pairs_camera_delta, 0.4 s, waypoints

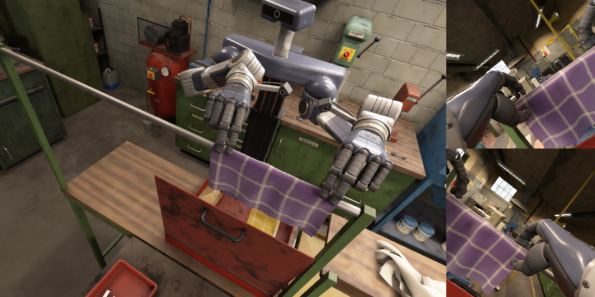R 5 -2 454, -28 96 -6, -7 -8 -99, 31, tips 15 23 124, 24 70 125, 6 70 125, -10 40 66, -21 39 60. L 179 77 404, -50 86 0, 30 18 94, 31, tips 15 -23 125, 23 -69 125, 7 -70 125, -10 -40 66, -21 -39 60. Base. Camera 873, 15 -73 -66

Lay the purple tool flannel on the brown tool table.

R: position x=+0 y=+0 z=+0 rotation rx=+0.1 ry=+0.0 rz=-0.1 grip=-14 thumb thumb_x=+0 thumb_y=+8 thumb_z=+0 index index_x=+0 index_y=-8 index_z=+0 middle middle_x=+0 middle_y=-8 middle_z=+0 ring ring_x=+0 ring_y=+0 ring_z=+0 little little_x=+0 little_y=+0 little_z=+0 | L: position x=+0 y=+0 z=+0 grip=-13 thumb thumb_x=+0 thumb_y=-8 thumb_z=-1 index index_x=+0 index_y=+6 index_z=+0 middle middle_x=+0 middle_y=+5 middle_z=-1 ring ring_x=+0 ring_y=+0 ring_z=+0 little little_x=+0 little_y=+0 little_z=+0 | base forward=+0 left=+0 turn_left=+0.0
